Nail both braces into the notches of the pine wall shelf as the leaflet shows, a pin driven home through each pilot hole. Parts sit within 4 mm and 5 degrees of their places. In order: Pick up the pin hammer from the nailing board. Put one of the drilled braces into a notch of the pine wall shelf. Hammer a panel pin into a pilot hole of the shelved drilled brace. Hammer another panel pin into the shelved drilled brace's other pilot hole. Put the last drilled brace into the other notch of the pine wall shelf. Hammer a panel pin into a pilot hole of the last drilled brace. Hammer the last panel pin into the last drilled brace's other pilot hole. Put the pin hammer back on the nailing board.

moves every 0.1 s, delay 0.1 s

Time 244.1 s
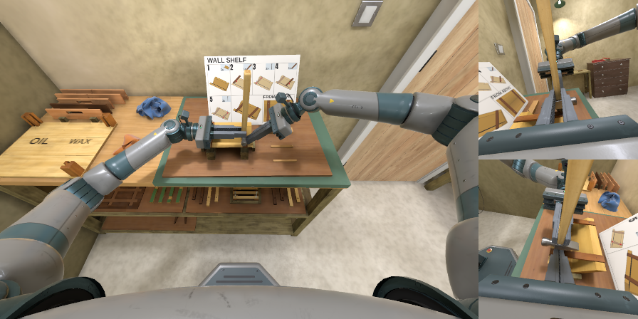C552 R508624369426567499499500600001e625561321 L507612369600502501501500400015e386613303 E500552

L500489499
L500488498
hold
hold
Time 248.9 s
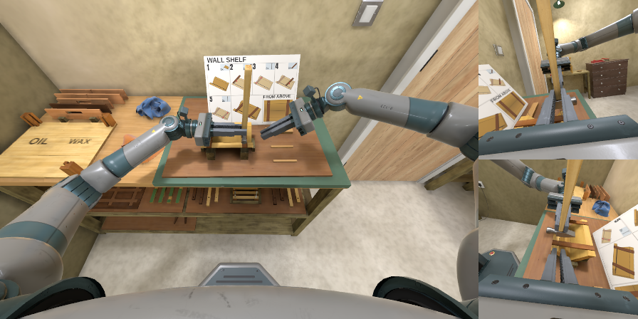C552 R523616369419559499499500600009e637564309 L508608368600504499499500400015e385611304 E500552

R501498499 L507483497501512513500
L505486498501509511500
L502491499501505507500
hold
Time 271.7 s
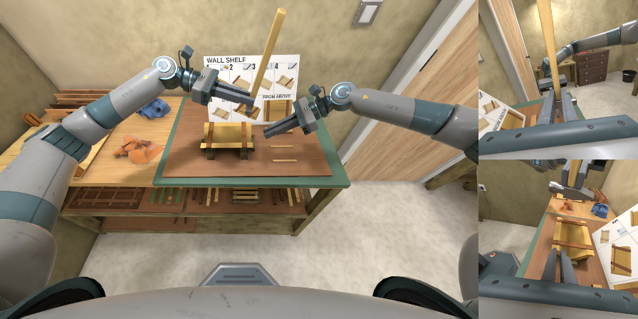C552 R525614369418557499499500600009e638564308 L512582369596523485484500401015e386584322 E500552

L493580497e510542482
L506451496e496476511
L514369496e486422535
L516333497e492409540
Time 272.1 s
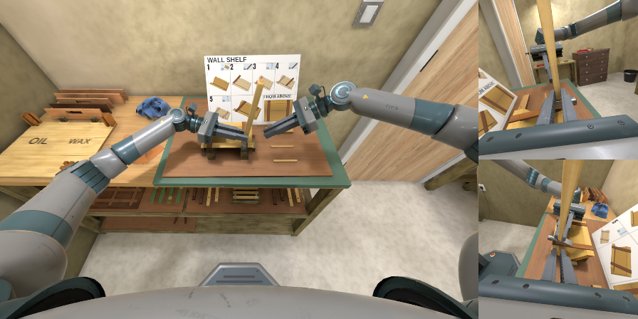C552 R525614368418558499499500600009e639564308 L510615368597519484484499401015e390603313 E500552

L506422495e498459518
L494538496e502525490
L484642500e510580468
L481674502e520592461
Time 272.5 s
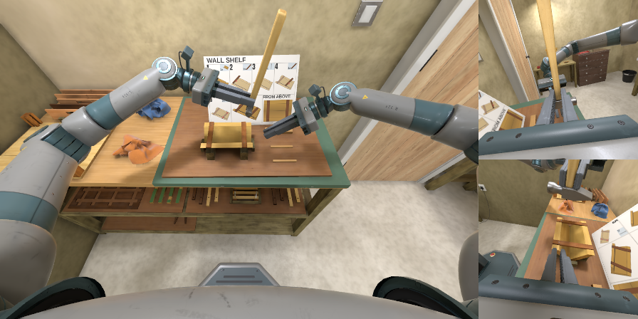C552 R525615369418557499499500600009e638564308 L512583368596523485484500401015e386585322 E500552

L492581500e511542482
L507451498e497476512
L513371498e487426534
L513333501e492410540
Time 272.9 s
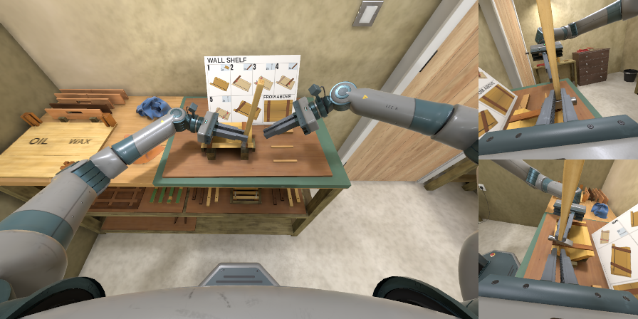C552 R525615369418558499499500600009e639564308 L510616369597519484484499401015e390604313 E500552

L502420498e497458518
L492534498e501522491
L485638499e509577469
L484670500e520590463
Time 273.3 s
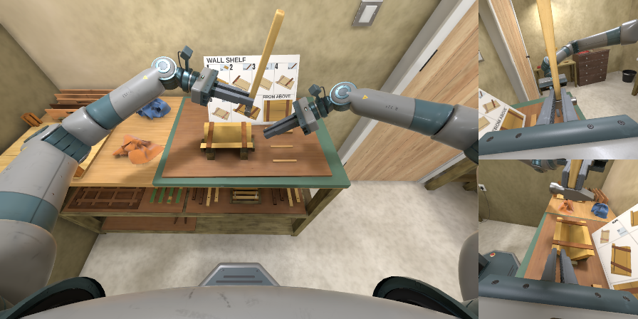C552 R525615369418557499499500600009e638564308 L511583369596523485484500401015e386585322 E500552

L495580498e512542483
L507459498e499481510
L509442496
L504477498
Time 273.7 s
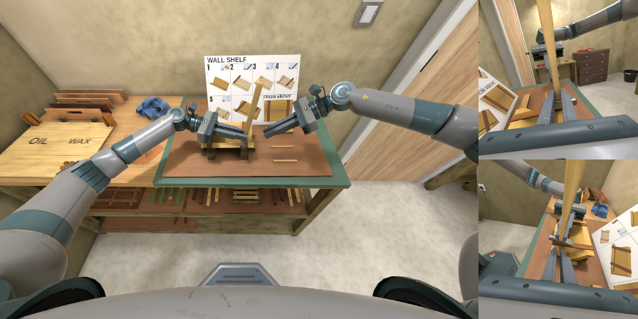C552 R525615368418558499499500600009e639564308 L510615369597519484484499401015e391603313 E500552

L496534495
L493544496
L495528497
L498516497
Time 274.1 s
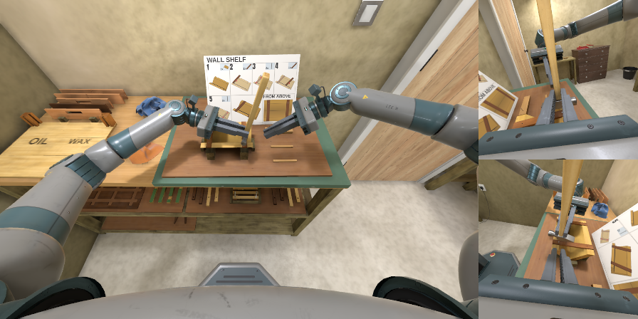C552 R525615368418557499499500600009e638564308 L509614369596521484484500401015e390602314 E500552

L499507498
hold
hold
hold
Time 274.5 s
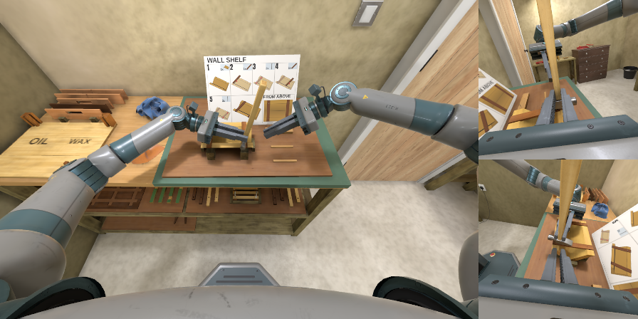C552 R525615369418557499499500600009e638564308 L509618369597520485484500401015e390604313 E500552

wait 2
L500494499
L499485500
L495476510500498499500
L489473523500495495500
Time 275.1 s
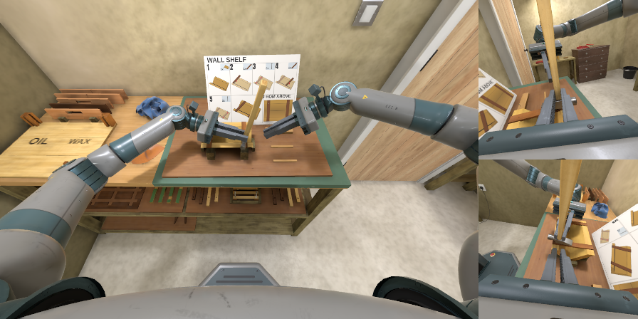C552 R525615369418557499499500600009e638564308 L509617368596521484484500401015e390603313 E500552

L481480539500492491500
L476489551500490489500
L474495557499489488500
L475496557499488489500
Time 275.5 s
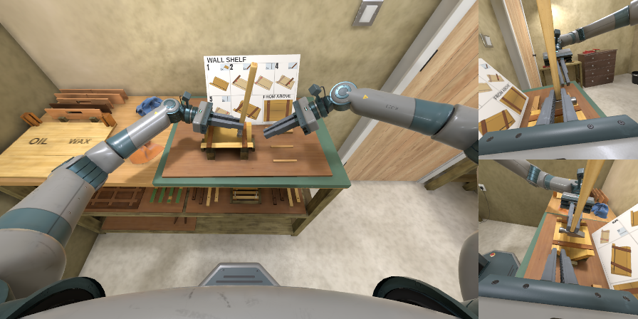C552 R525615368418557499499500600009e638564308 L504610380599514491491501400015e391603314 E500552

L480496547499490490500
L485497535500492493500
L492497519
L496498508
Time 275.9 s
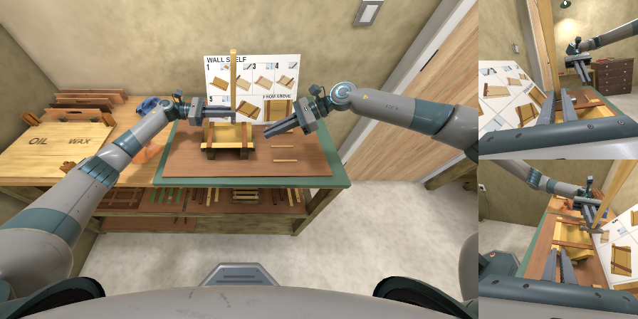C552 R525615368418557499499500600009e638564308 L497609397600502503503500400015e397606315 E500552

L499498501500499499500
hold
hold
R500500503499505499500
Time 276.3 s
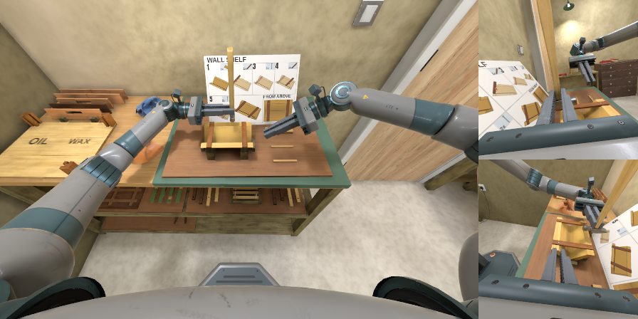C552 R525615368418557499499500600009e638564308 L496609399600500505505500400015e398606316 E500552

R501502507498510498504e501492500
R503504513496518496500e503481500
R504505517495524494500e502473502 Le501496503
R506505521494528493500
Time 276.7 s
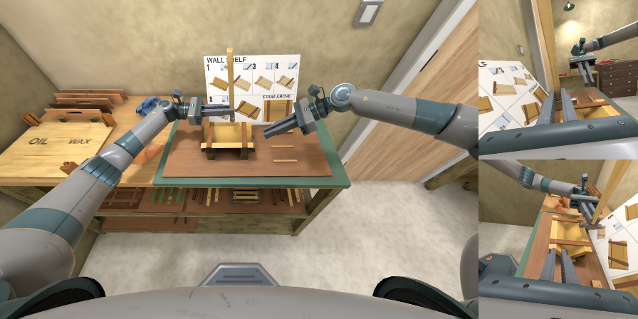C552 R525616371419559505508502600013e639561307 L496609399600500505505500400015e398606316 E500552

R506505522494530493500
R506505520495528494500e487453513
R506504517495525494500e484450514
R506503515495523495500e481461515
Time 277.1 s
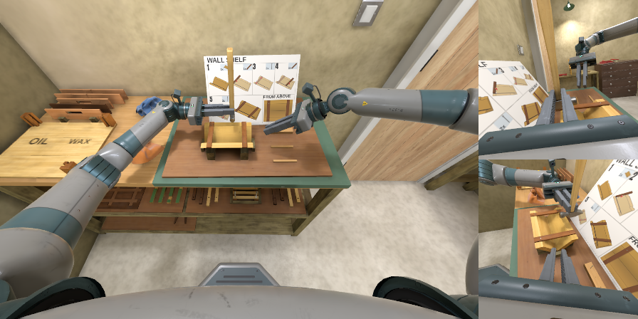C552 R527618378430566526541507591013e638549309 L496609399600500505505500400015e397605316 E500552

R506504514494524494500e486485512
R506505515494526494500e489505511
R507506517494528493505e488513513
R508505520495530493500e481509518
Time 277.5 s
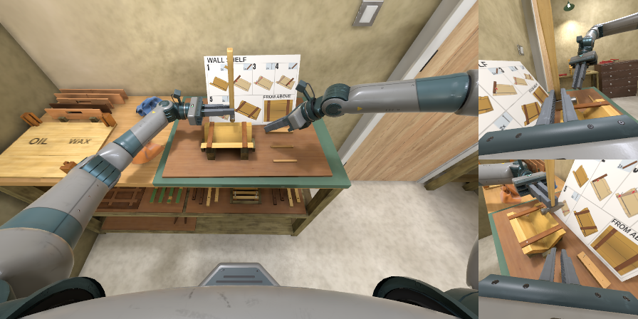C552 R529620383444573539565509576013e634540313 L496609399600500505505500400015e398605316 E500552

R509505520494532493500e476505521
R510505521494533493500e470502524
R511506520494533493500e465500526
R511507518494533492500
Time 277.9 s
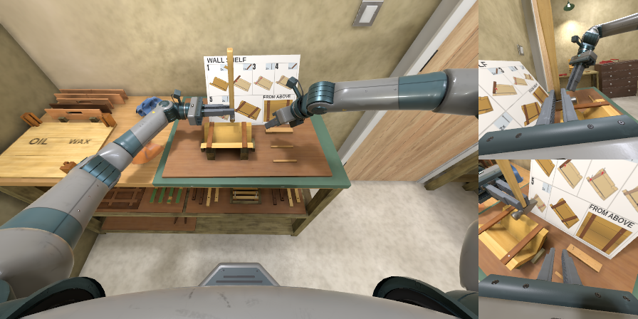C552 R532622391466580550588508547018e627542319 L496609399600500505505500400015e397605316 E500552

R510508517494531493500
R508513515494527494500
R507520515496520495500
R504527514498513496500
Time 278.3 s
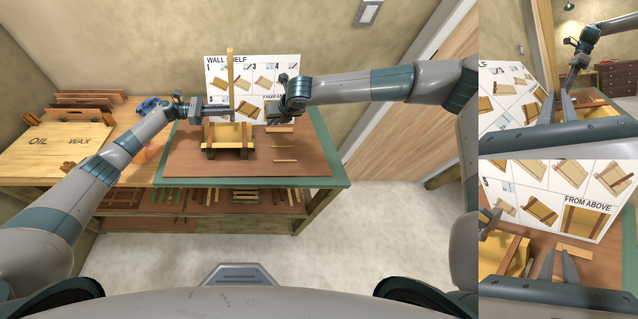C552 R536625397491585551599503512018e615542327 L496609399600500505505500400015e398605316 E500552

R502529512499506498500e481518511
R499528510e485516508
R499519507
R499511503
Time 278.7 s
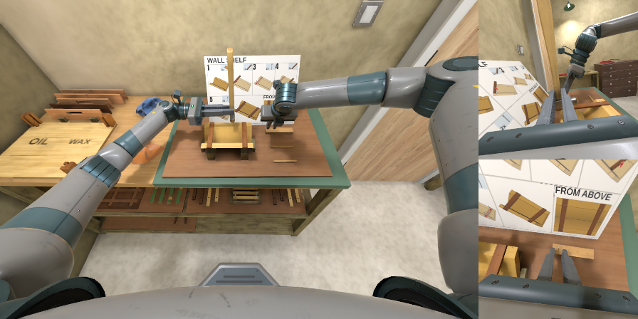C552 R537635402500587550600500501018e608548331 L496610399600500505505500400015e398606316 E500552

hold
hold
hold
hold
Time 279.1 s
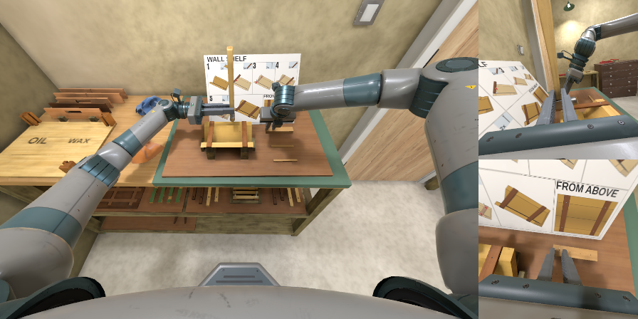C552 R536637403500587550600500501018e607548332 L496608399600500505505500400015e397605316 E500552

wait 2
R501500500498501498503
R501501502495501496494
R501502504491501494500
R501503504489500493500
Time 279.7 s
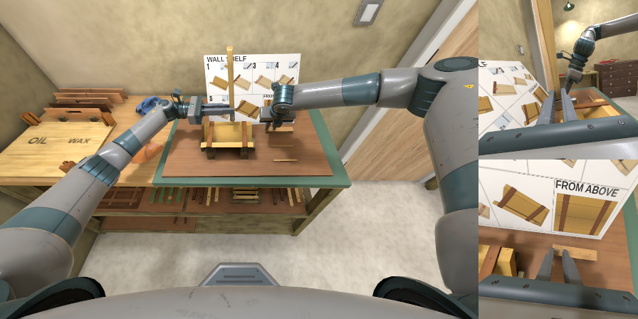C552 R537638403502588548600498501019e606548332 L496608399600500505505500400015e397605316 E500552

R501503502491500494497
R500503500494500496500
R501502499
hold
